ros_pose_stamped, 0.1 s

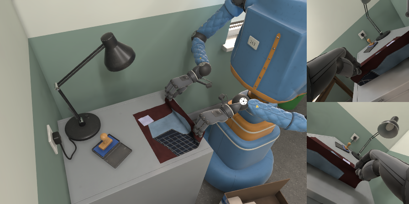R 519 -113 74, 50 0 -87, 87 0 50, 0, tips 15 51 120, 24 57 123, 6 59 125, -13 52 119. L 512 120 74, 50 0 -86, -86 0 -50, 0, tips 15 -44 124, 24 -51 125, 6 -52 127, -13 -47 121. Camera 939 585 824, -30 -65 -69, -91 41 1
right_pose: {position: {x: 0.5193, y: -0.1126, z: 0.0744}, orientation: {x: 0.684, y: 0.682, z: 0.181, w: 0.184}}
right_gripper: {position: 0.0000}
right_thumb: {thumb_x: 0.0154, thumb_y: 0.0506, thumb_z: 0.1196}
right_index: {index_x: 0.0244, index_y: 0.0569, index_z: 0.1231}
right_middle: {middle_x: 0.0056, middle_y: 0.0594, middle_z: 0.1246}
right_ring: {ring_x: -0.0130, ring_y: 0.0516, ring_z: 0.1194}
left_pose: {position: {x: 0.5122, y: 0.1203, z: 0.0736}, orientation: {x: -0.682, y: 0.683, z: -0.185, w: 0.184}}
left_gripper: {position: 0.0000}
left_thumb: {thumb_x: 0.0149, thumb_y: -0.0438, thumb_z: 0.1238}
left_index: {index_x: 0.0238, index_y: -0.0514, index_z: 0.1252}
left_middle: {middle_x: 0.0056, middle_y: -0.0515, middle_z: 0.1267}
left_ring: {ring_x: -0.0126, ring_y: -0.0474, ring_z: 0.1214}

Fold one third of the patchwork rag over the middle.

right_pose: {position: {x: 0.5191, y: -0.1127, z: 0.0746}, orientation: {x: 0.684, y: 0.682, z: 0.181, w: 0.183}}
right_thumb: {thumb_x: 0.0215, thumb_y: 0.0752, thumb_z: 0.1043}
right_index: {index_x: 0.0236, index_y: 0.0410, index_z: 0.1157}
right_middle: {middle_x: 0.0056, middle_y: 0.0479, middle_z: 0.1196}
right_ring: {ring_x: -0.0130, ring_y: 0.0496, ring_z: 0.1184}
left_pose: {position: {x: 0.5122, y: 0.1203, z: 0.0736}, orientation: {x: -0.683, y: 0.683, z: -0.185, w: 0.184}}
left_thumb: {thumb_x: 0.0230, thumb_y: -0.0826, thumb_z: 0.1020}
left_index: {index_x: 0.0218, index_y: -0.0258, index_z: 0.1120}
left_middle: {middle_x: 0.0056, middle_y: -0.0353, middle_z: 0.1175}
left_ring: {ring_x: -0.0121, ring_y: -0.0474, ring_z: 0.1214}
